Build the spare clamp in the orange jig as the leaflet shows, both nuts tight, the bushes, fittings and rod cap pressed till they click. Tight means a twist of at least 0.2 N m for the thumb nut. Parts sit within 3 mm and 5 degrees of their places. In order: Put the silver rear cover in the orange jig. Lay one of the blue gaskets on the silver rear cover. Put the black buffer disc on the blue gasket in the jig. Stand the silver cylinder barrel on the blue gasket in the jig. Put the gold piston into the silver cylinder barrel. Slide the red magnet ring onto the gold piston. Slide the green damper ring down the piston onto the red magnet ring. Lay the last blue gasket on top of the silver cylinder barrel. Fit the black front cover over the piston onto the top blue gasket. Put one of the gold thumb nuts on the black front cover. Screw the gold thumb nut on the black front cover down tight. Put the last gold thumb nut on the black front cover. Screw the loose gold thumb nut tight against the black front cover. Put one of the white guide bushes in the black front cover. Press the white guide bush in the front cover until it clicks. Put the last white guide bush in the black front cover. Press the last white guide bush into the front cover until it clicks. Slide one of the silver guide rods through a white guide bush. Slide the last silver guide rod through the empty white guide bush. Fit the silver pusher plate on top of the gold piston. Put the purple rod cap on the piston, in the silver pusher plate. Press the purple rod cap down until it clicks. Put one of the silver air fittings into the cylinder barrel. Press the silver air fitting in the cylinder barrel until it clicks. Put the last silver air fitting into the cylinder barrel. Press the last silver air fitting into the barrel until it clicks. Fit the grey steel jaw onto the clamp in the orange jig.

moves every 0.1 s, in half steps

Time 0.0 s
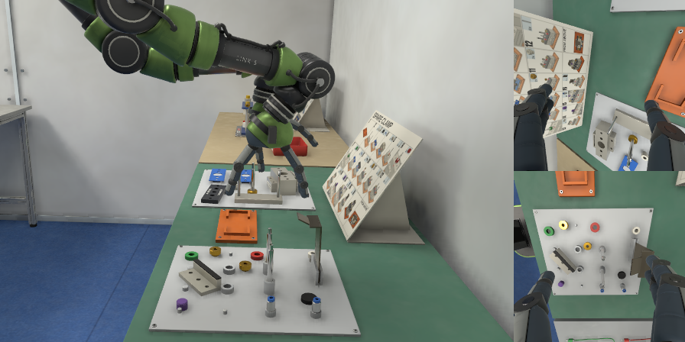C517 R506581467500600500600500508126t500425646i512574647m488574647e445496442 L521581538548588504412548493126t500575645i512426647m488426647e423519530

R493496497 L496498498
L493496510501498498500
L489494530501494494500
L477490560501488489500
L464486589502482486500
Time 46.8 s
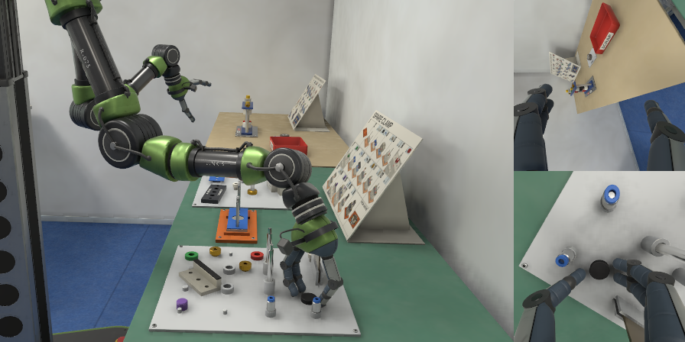C517 R526622439500600500429499571038t500472645i512527646m488527646e435563486 L449571697556550566468587462126t500575645i512426647m488426647e374571610

hold
hold
Rt500504500i500495500m500495500
hold
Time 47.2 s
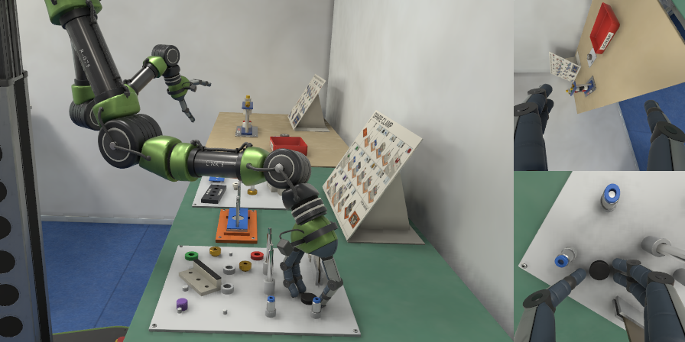C517 R526622439500600500429500571037t500472645i512527646m488527646e435563486 L449571697556550566468587462126t500575645i512426647m488426647e374571610

Rt500504500
Rt500504500i500495500m500495500
Rt500504500i500495500m500496500
Rt500504500m500496500
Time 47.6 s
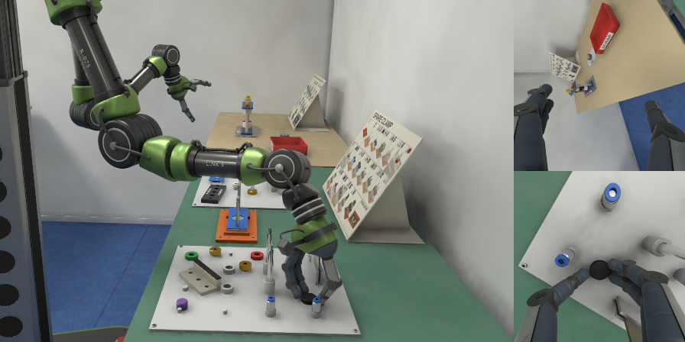C517 R526622439500600500429500571026t500477645i512520646m488520646e435563486 L449571697556550566468587462126t500575645i512426647m488426647e374571610

Rt500504500i500495500m500496500
Rt500499500i500501500m500496500
Rt500499500m500496500
Rt500501500i500499500m500499500
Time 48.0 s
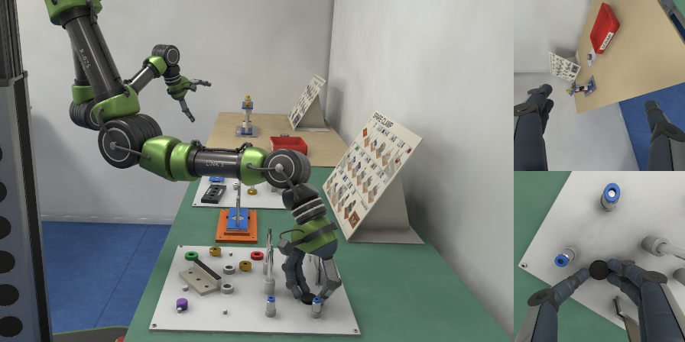C517 R526622439500600500429500571024t500477645i512520646m488518647e435563486 L449571697556550566468587462126t500575645i512426647m488426647e374571610

Rt500505499i500496499m500498499
Rt500508498i500493499m500496499
Rt500510497i500493498m500494498
hold
R496492501
R498472500i500493498m500494498
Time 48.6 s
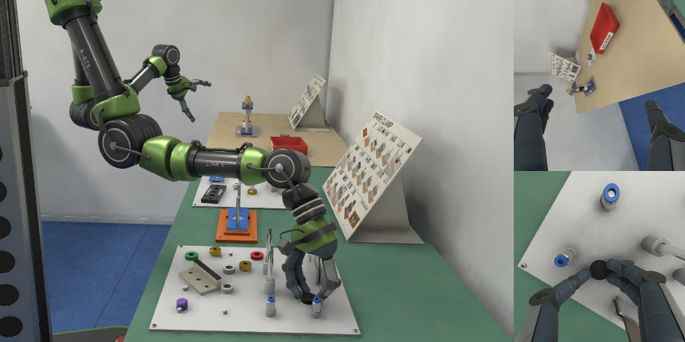C517 R526622439500600500429500571021t500480645i512518646m488517646e435563486 L449571697556550566468587462126t500575645i512426647m488426647e374571610

R498440498
R498404498
R498378500
R496364503
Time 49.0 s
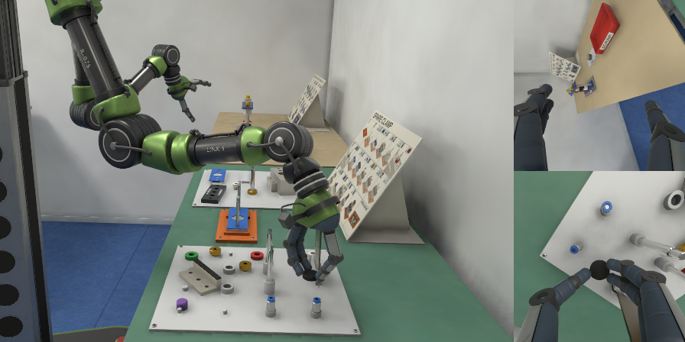C517 R526607439500600500429500571021t500480645i512518646m488517646e435563486 L449571697556550566468587462126t500575645i512426647m488426647e374571610

R494362511
R489364526
R479378551
R466402579
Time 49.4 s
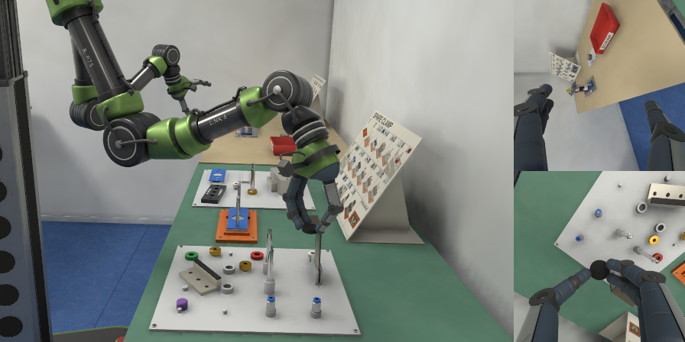C517 R525588443500600500429500571021t500480645i512518646m488517646e437562486 L449571697556550566468587462126t500575645i512426647m488426647e374571610

R456436604
R449468621
R446494630
R445508632
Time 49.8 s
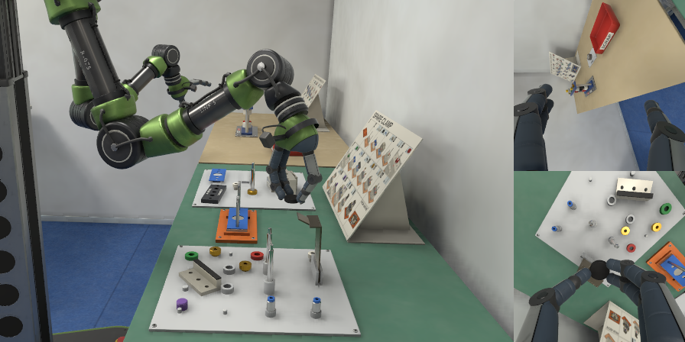C517 R517581463500600500429500571021t500480645i512518646m488517646e431565493 L449571697556550566468587462126t500575645i512426647m488426647e374571610

R445516632
R445518632
R445518632
R445518632
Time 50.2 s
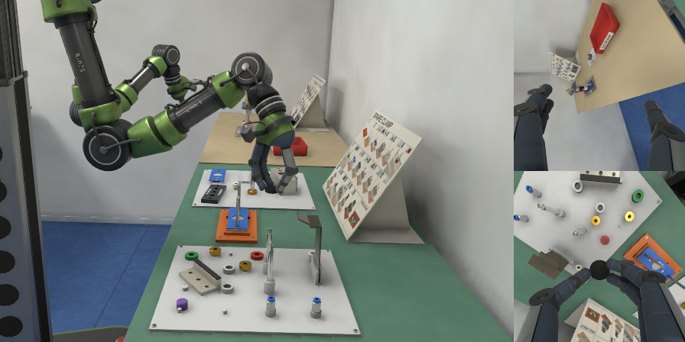C517 R509583482500600500429500571021t500480645i512518646m488517646e421568500 L449571697556550566468587462126t500575645i512426647m488426647e374571610

R445518632
R445518632
R444524630
R446530628
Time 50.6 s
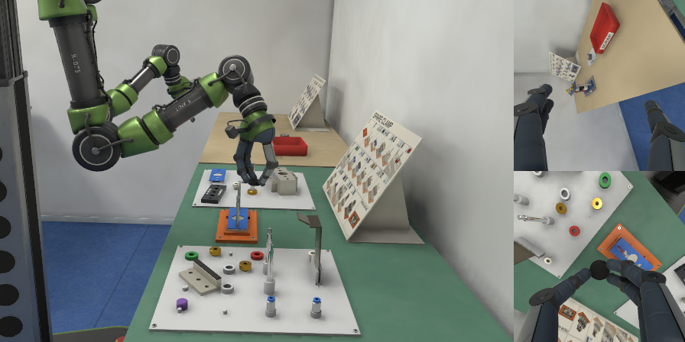C517 R501586503500600500429500571021t500480645i512518646m488517646e412570503 L449571698556550566468587462126t500575645i512426647m488426647e374571610

R449546619
R455566608
R461590588
R471610566
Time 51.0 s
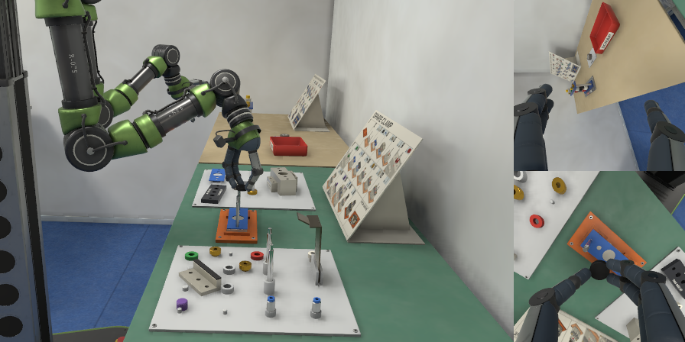C517 R493598523500600499430500571021t500480645i512518646m488517646e406571504 L449571698556550566468587462126t500575645i512426647m488426647e374571610

R481612542
R488598523
R494568509
R496538501
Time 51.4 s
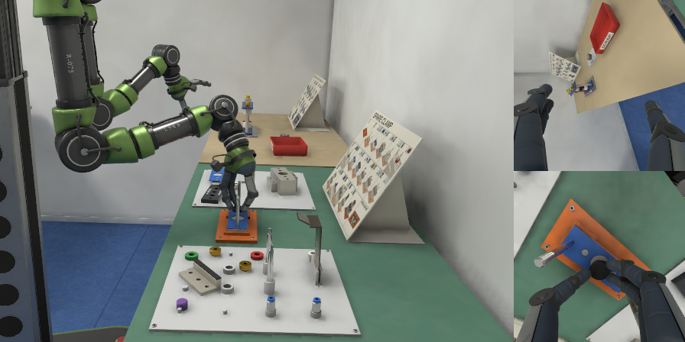C517 R491613527499600500429500571021t500480645i512518646m488517646e402571502 L449571698556550566468587462126t500575645i512426647m488426647e374571610

hold
R498504498
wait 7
R500500498
hold
hold
R500506500
